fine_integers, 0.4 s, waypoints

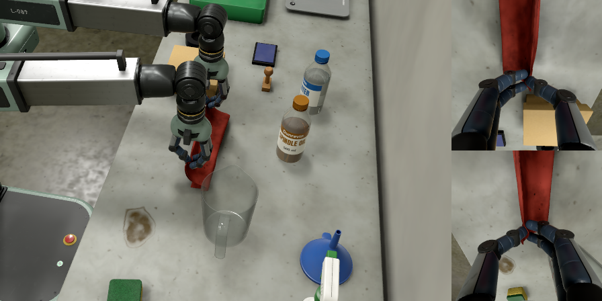R 674 -80 72, 1 0 -100, 100 -2 1, 0, tips 0 -7 144, 12 7 145, -12 6 145. L 679 130 71, 1 0 -100, -100 3 -1, 0, tips 0 7 143, 12 -7 145, -12 -7 144. Camera 824 -842 991, -6 66 -75, 99 16 6
67383,-8015,7197,22424,21913,106,0,0,-716,14359,1151,652,14513,-1152,596,14493,67928,12968,7099,-21821,22542,-158,0,0,686,14264,1151,-656,14475,-1151,-693,14441

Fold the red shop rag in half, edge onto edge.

62684,-7939,3349,22457,21757,92,0,0,-120,14065,1152,144,14302,-1151,97,14289,63271,13081,3313,-21828,22547,-143,35,0,223,14058,1151,-191,14283,-1151,-442,14397
